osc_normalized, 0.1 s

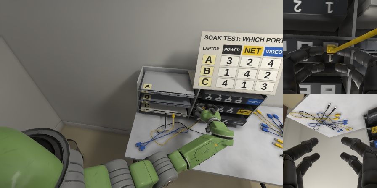R 498 -520 1110, 70 -26 -66, 34 94 0, 45, tips 18 -30 146, 18 31 146, -18 31 146, -18 -31 147. L 735 -98 959, 92 26 -29, -27 96 -1, 20, tips 18 18 131, 18 -18 131, -18 -18 131, -18 18 131. Base. Head 25 41. Camera 110 32 1516, 68 32 -66, 42 -91 0

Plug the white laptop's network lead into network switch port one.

[0.000, 0.000, 0.000, 0.000, 0.000, 0.000, 0.29, 0.000, 0.000, 0.000, 0.000, 0.000, 0.000, 0.000, 0.000, 0.000, 0.000, 0.000, 0.000, -0.025, -0.007, 0.003, 0.000, 0.000, 0.000, 0.68, 0.000, 0.000, 0.000, 0.000, 0.000, 0.000, 0.000, 0.000, 0.000, 0.000, 0.000, 0.000, 0.000, 0.000, 0.000, 0.000, 0.000]
